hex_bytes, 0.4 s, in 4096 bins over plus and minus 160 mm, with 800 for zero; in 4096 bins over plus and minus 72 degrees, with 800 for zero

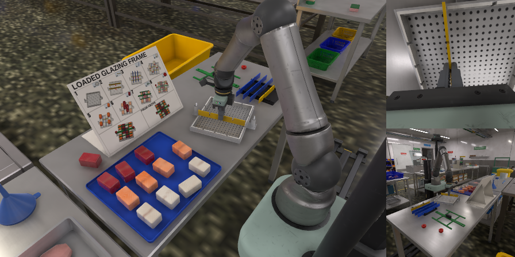R 110 701 893, 0 100 0, 38 0 92, 3. Base. Camera 749, -1 65 76, 100 1 0

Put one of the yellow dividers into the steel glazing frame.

7F57FF857800800800FFF800800800
